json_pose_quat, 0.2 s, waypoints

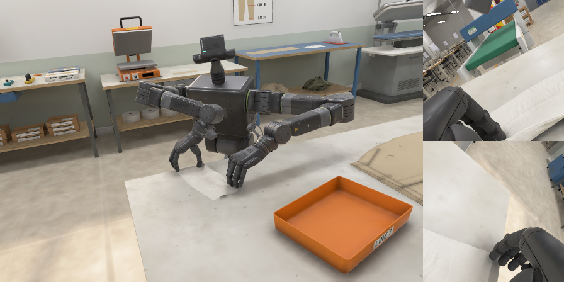R 488 41 866, -11 -5 -99, 56 -83 -2, 64, tips 15 7 124, 21 86 126, 4 87 125, -12 87 122, -28 89 109. L 549 242 874, 26 -30 -92, -81 44 -37, 0, tips 14 -36 125, 21 -51 126, 4 -51 126, -13 -47 122, -27 -48 109. Camera 1380 584 1407, -83 -41 -39, -42 91 -6
{"right": {"position": [0.488, 0.041, 0.866], "rotation": [0.009, 0.954, 0.294, -0.062], "gripper": 0.064, "thumb": [0.015, 0.007, 0.124], "index": [0.021, 0.086, 0.126], "middle": [0.004, 0.087, 0.125], "ring": [-0.012, 0.087, 0.122], "little": [-0.028, 0.089, 0.109]}, "left": {"position": [0.549, 0.242, 0.874], "rotation": [0.036, -0.488, 0.849, -0.198], "gripper": 0.000, "thumb": [0.014, -0.036, 0.125], "index": [0.021, -0.051, 0.126], "middle": [0.004, -0.051, 0.126], "ring": [-0.013, -0.047, 0.122], "little": [-0.027, -0.048, 0.109]}}

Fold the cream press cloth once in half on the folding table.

{"right": {"position": [0.488, 0.042, 0.864], "rotation": [0.007, 0.949, 0.308, -0.064], "gripper": 0.063, "thumb": [0.015, 0.008, 0.124], "index": [0.022, 0.083, 0.126], "little": [-0.028, 0.089, 0.110]}, "left": {"position": [0.544, 0.243, 0.871], "rotation": [0.035, -0.488, 0.850, -0.198], "thumb": [0.016, -0.054, 0.119], "index": [0.020, -0.040, 0.122], "middle": [0.004, -0.045, 0.123], "ring": [-0.013, -0.048, 0.122]}}
